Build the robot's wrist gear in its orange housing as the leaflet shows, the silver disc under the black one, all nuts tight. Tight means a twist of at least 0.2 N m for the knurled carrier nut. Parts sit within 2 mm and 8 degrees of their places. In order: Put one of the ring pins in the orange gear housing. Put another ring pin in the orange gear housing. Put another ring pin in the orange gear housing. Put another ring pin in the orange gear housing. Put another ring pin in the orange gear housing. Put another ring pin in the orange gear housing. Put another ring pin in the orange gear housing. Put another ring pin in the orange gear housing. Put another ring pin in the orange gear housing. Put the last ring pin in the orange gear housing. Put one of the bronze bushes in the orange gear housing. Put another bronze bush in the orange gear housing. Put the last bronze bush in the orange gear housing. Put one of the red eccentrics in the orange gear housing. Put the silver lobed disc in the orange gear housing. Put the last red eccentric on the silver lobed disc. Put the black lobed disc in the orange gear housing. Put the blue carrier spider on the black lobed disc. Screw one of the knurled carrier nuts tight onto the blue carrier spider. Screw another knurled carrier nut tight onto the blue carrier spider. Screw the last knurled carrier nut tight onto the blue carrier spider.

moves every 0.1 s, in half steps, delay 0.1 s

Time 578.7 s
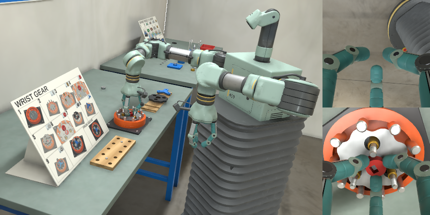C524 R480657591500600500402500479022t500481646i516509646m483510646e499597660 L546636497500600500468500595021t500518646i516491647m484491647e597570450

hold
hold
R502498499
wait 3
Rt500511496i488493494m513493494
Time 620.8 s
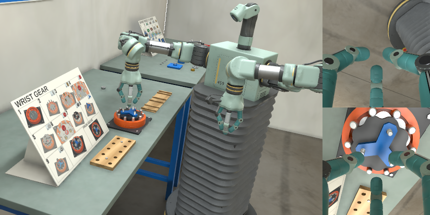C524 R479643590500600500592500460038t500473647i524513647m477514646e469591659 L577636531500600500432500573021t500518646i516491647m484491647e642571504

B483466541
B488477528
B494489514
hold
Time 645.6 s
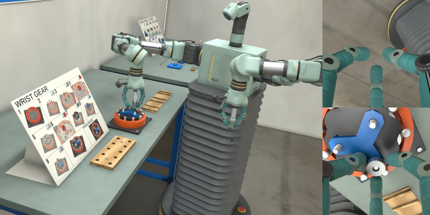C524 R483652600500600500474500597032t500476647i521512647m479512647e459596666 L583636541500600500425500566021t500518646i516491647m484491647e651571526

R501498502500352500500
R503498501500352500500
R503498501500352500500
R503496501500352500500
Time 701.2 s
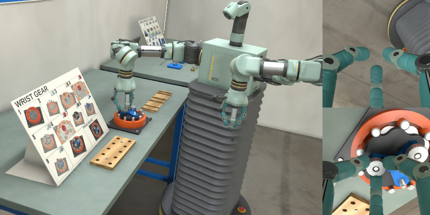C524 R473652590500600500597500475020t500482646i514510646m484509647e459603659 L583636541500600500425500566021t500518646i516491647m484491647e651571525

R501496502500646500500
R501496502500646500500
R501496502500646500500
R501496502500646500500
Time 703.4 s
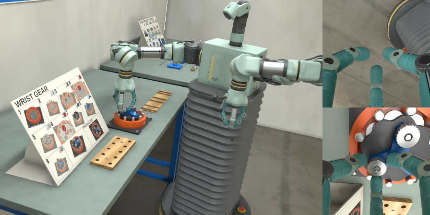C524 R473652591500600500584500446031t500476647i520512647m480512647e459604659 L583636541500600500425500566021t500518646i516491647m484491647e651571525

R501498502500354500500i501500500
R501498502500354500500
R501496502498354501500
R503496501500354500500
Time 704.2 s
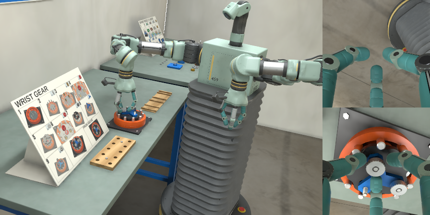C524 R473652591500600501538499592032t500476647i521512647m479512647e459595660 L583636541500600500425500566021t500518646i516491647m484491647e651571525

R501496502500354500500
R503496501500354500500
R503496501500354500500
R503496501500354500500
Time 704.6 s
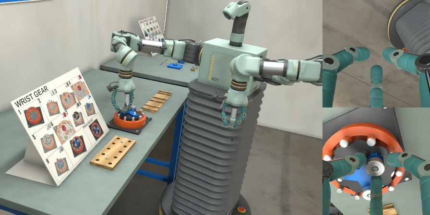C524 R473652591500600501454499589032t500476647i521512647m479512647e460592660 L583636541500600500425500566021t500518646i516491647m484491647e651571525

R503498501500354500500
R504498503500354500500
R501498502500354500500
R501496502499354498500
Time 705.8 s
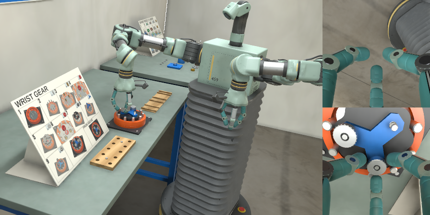C524 R473652591500600500454500411032t500476647i521512647m479512647e460584660 L583636541500600500425500566021t500518646i516491647m484491647e651571525

Rt500505500i496498500m504498500
R501498502500502500500t500506500i496497500m505497500
R501498502500510500500t500506500i496497500m505497500
R501498502500548500500t500506500i495497500m505497500
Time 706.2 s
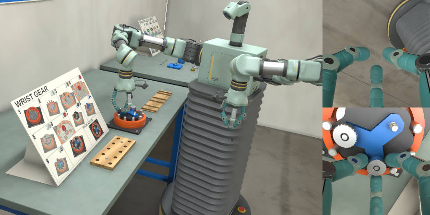C524 R473652590500600500454500411026t500480647i519511647m482511647e461584660 L583636541500600500425500566021t500518646i516491647m484491647e651571525

R503496501500592500500t500500499i499500500m505497500
R503498501500624500500t500506497i492496496m507496496
R503498501500634500500t500516492i481490489m518489489
R503498501500636500500t500525487i472484481m526484480
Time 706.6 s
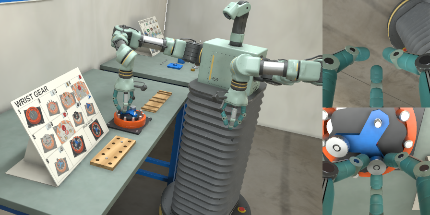C524 R473652591500600500421500439022t500481647i518510647m485509648e460585660 L583636541500600500425500566021t500518646i516491647m484491647e651571525

R503496501501638502500t500526485i471483479m528483478
R502496499501638502500m527483479
R502496499501638502500
R500496500498638501500m526483480
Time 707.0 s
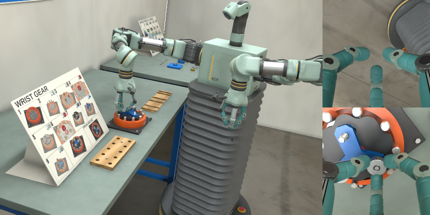C524 R473653591500600501401500516018t500483646i516509646m487509646e460588660 L583636541500600500425500566021t500518646i516491647m484491647e651571525

R500496500498638501500
R500494500498638501500
R498494501501634502500
R498494501501610502500
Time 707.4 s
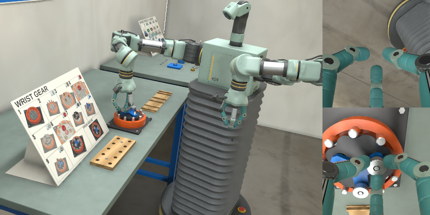C524 R473653591500600500444500583018t500483646i516510646m487508646e460592660 L583636541500600500425500566021t500518646i516491647m484491647e651571525

R498496501501584502500
R498494501500564500500
R498494501500558500500
R496494502500556500500
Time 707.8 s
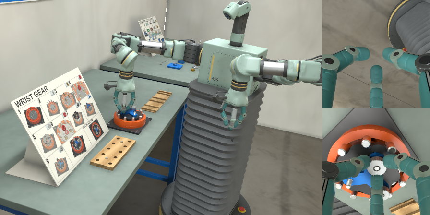C524 R473653590500600501498499600018t500483646i516509646m487509646e459594660 L583636540500600500425500566021t500518646i516491647m484491647e651571525

R497494504499556503500i472483480m525481480
R497496504499554503500
R497496504498552501500
R497496504500544500500
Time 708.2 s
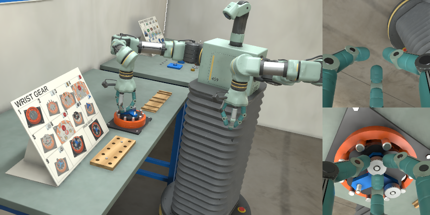C524 R473653590500600500530500595019t500483646i517508646m488510646e459596660 L583636540500600500425500566021t500518646i516491647m484491647e651571525

R497494504500532500500
R497494504500524500500i470485479m523479480
R497496504500520500500
R497496504500520500500i469486479m522477480
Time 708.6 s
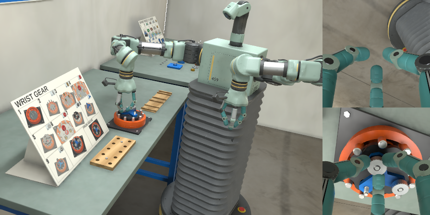C524 R473653590500600500550500587019t500483646i518507646m489511646e459597660 L583636540500600500425500566021t500518646i516491647m484491647e651571525

R497494504500520500500
R499494503500518500500i471488481m523475479
R501494502500518500500
R501494502501518502500i472490482m523473478
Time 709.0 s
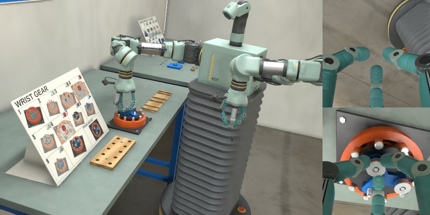C524 R473653591501600500560500580018t500483646i516505645m487512646e459597660 L582636541500600500425500566021t500518646i516491647m484491647e651571525

R501494502501518502500
R501494502500518500500t501525486i471492482m522472478
R501494502500520500500
R501494502500520500500t501525486i471493482m521470478
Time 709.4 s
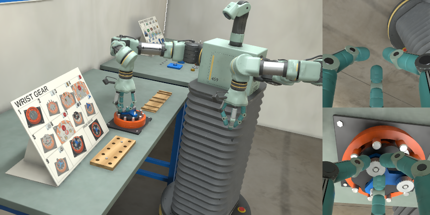C524 R473653591500600500567500574018t500483646i516505645m488512646e459598660 L583636541500600500425500566021t500518646i516491647m484491647e651571525

R501494502500520500500
R501494502500518500500t501525486i471494483m521469478
R501494502500520500500
R501494502501520502500t501525485i471495483m521468477
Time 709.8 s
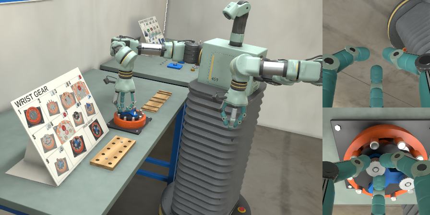C524 R473653591501600500575500566018t500483646i516505645m487512646e459598660 L583636541500600500425500566021t500518646i516491647m484491647e651571525

R503496501500500500500
Rt501525486i471497484m520467477
hold
hold
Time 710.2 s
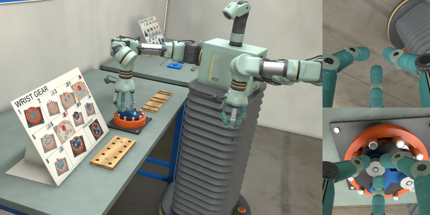C524 R473653591501600500577499564018t500483646i515505645m487512646e459599660 L583636541500600500425500566021t500518646i516491647m484491647e651571525

hold
Rt501523487i475493485m522470477
Rt500511495i489497495m511485492
Rt500499500i500500501m500500501
Rt500498500i501501500m498501500
Rt500498500i502502500m497501500
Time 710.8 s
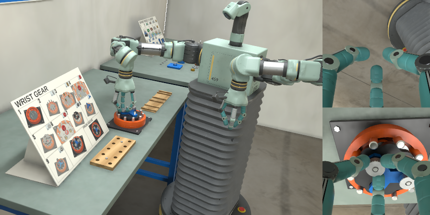C524 R473653591501600500576499565020t500481647i516506646m487512647e459598660 L583636541500600500425500566021t500518646i516491647m484491647e651571525

Rt500497499i502503499m496500499
Rt500493500i506506500m492502500
Rm493501500
Rt500496500m495500500
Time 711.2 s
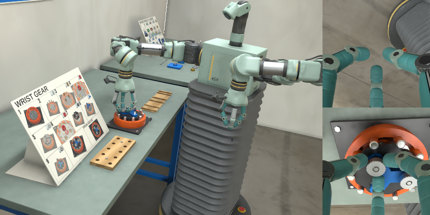C524 R473653590501600500577499564029t500477646i519509646m482514647e459598660 L582636541500600500425500566021t500518646i516491647m484491647e651571525

hold
hold
R498484505
R493464513
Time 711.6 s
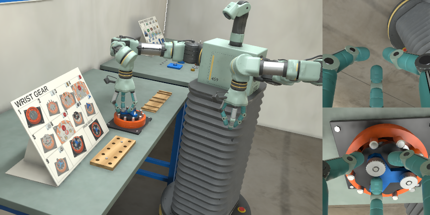C524 R473653591501600500577499564038t500473646i523513646m477514647e459598660 L583636541500600500425500566021t500518646i516491647m484491647e651571525

R476452531501490502500
R459456555501478502500
R441470579501464502500
R427484595500456500500i500501500
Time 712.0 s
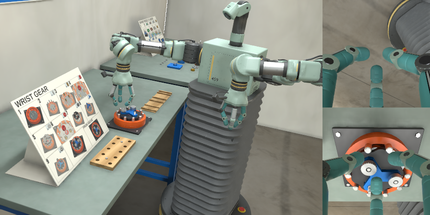C524 R468646596500600500572500570038t500473646i523513646m477514647e459595664 L583636540500600500425500566021t500518646i516491647m484491647e651571525

R419496602500450500500
R416502604500448500500
R417504603500448500500
R418502605500448500500
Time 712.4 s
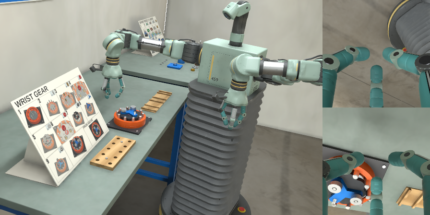C524 R454645614500600500548500588038t500473646i523514646m477514647e460594682 L582636541500600500425500566021t500518646i516491647m484491647e651571525

R418502605501448502500
R417502606501448502500
R417504606501450502500
R417504606500450500500
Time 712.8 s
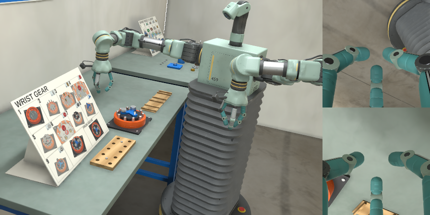C524 R439646632500600500519500598038t500473646i523514646m477514647e463595696 L582636541500600500425500566021t500518646i516491647m484491647e651571525

R418502605500448500500
R418502605500448500500
R417502603499448503500
R417504603499448503500
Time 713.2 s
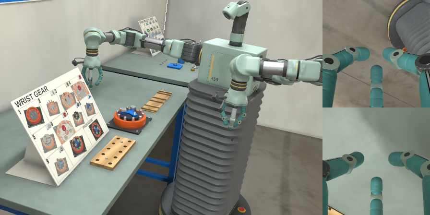C524 R424648650501600500489500599038t500473646i523514646m477514647e466596705 L582636541500600500425500566021t500518646i516491647m484491647e651571525

R417504603501448502500
R418504605501448502500
R421508601501450502500
R425514596501452502500
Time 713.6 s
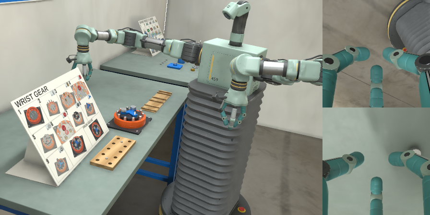C524 R409649668501600499460501592038t500473646i523514646m477514647e467597708 L582636541500600500425500566021t500518646i516491647m484491647e651571525

R441526579501462502500
R459536555501476502500
R480532529501488502500
hold
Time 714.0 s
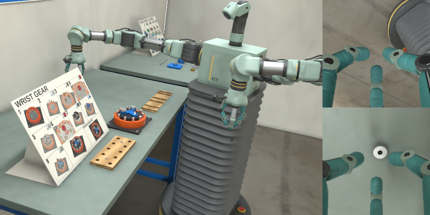C524 R399654680501600500442501581038t500473646i523514646m477514647e466597704 L582636541500600500425500566021t500518646i516491647m484491647e651571525

R499502503
hold
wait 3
R504518500
R505538502
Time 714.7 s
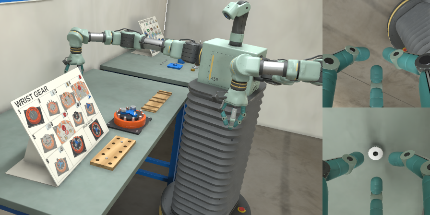C524 R398656681500600500441500581038t500473646i523514646m477514647e465598703 L582636541500600500425500566021t500518646i516491647m484491647e651571525

R506548503
R504542503
R503534501
R503528501
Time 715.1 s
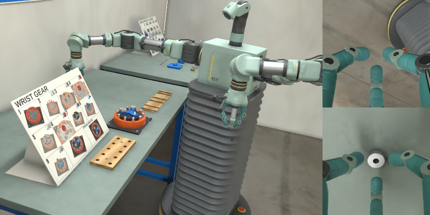C524 R398663681500600500441500581038t500473646i523514646m477514647e465599704 L582636541500600500425500566021t500518646i516491647m484491647e651571525

R504516500
hold
hold
hold
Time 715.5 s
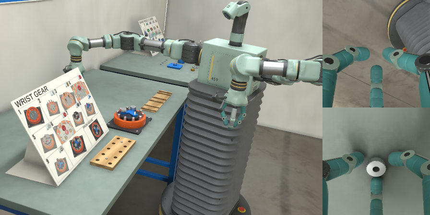C524 R398667681500600500441500581038t500473646i523514646m477514647e465600703 L582636541500600500425500566021t500518646i516491647m484491647e651571525

R503496501t500505500i497498500m504497500
hold
Rt500505500i497498500m504497500
Rt500505500i497498500m505497500
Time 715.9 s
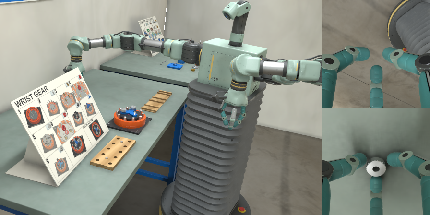C524 R398667681500600500441500581031t500477646i521512646m480512647e465600703 L582636541500600500425500566021t500518646i516491647m484491647e651571525

Rt500505500i497498500
Rt500505500i497498500m505497500
Rt500500499i496498501m501500500
Rt500501500i499500500m502499499
Rt500506498i493496497m508495496
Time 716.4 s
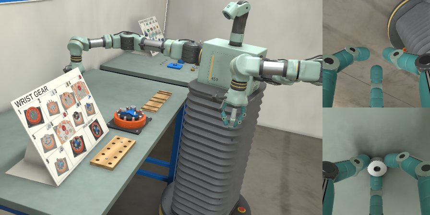C524 R398667681500600500441500581023t500482647i518511647m484510647e465600703 L582636541500600500425500566021t500518646i516491647m484491647e651571525

Rt500511496i488493494m514492493
Rt500511495i488493493
hold
hold
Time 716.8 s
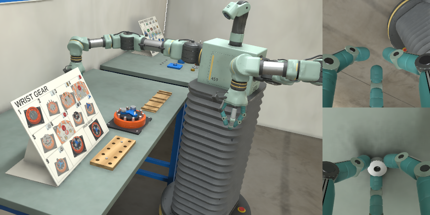C524 R398667681500600500441500581020t500483646i517510646m485509647e465600703 L582636541500600500425500566021t500518646i516491647m484491647e651571525

R511476494t500509496
R521458484500494500500
R540446460500482500500
R560450439500466500500
